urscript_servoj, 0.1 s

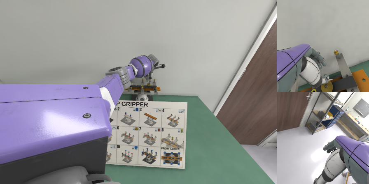R joints 45 110 21 99 103 -92 23, 380 -438 475, 0 0 -100, 98 -18 0, 96, tips 15 -12 123, 21 106 124, 4 106 125, -13 107 122. L joints 103 64 -64 47 46 -72 55, 534 682 182, 1 2 -100, -33 -94 -2, 24, tips 16 -32 122, 24 -71 125, 6 -71 125, -10 -40 66. Torso joints 431. Base. Head 63 32. Camera 127 80 516, 39 76 -52, 89 -45 0
servoj([0.7928, 1.9190, 0.3655, 1.7200, 1.8030, -1.5980, 0.4027]) # right
rq_move(0) # right
set_thumb([0.015, -0.012, 0.123]) # right
set_index([0.021, 0.106, 0.124]) # right
set_middle([0.004, 0.106, 0.125]) # right
set_ring([-0.013, 0.107, 0.122]) # right
servoj([1.7926, 1.1238, -1.1247, 0.8223, 0.8019, -1.2617, 0.9565]) # left
rq_move(191) # left
set_thumb([0.016, -0.032, 0.122]) # left
set_index([0.024, -0.071, 0.125]) # left
set_middle([0.006, -0.071, 0.125]) # left
set_ring([-0.010, -0.040, 0.066]) # left
set_torso([0.431])
set_base([0.000, 0.000, 0.0000])
set_head([1.1007, 0.5503])

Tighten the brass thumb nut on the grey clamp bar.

servoj([1.7881, 1.1166, -1.1309, 0.8669, 0.7659, -1.3308, 1.0704]) # left
rq_move(171) # left
set_thumb([0.021, -0.024, 0.124]) # left
set_ring([-0.010, -0.040, 0.065]) # left
set_base([0.000, 0.000, 0.0002])
set_head([1.0988, 0.5503])
